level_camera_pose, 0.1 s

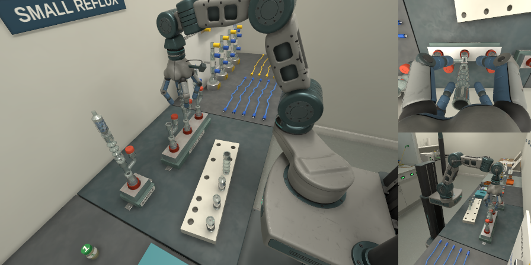R -92 363 629, 0 100 0, -95 0 -32, 75, tips 0 -47 157, 46 0 158, 0 47 158, -47 0 157. Base. Camera 604, -5 66 75, 100 7 0
R477591407500600500405500468075t500500500i500500500m500500500r500500500 B500500500

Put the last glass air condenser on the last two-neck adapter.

R482588405500600500405500468075
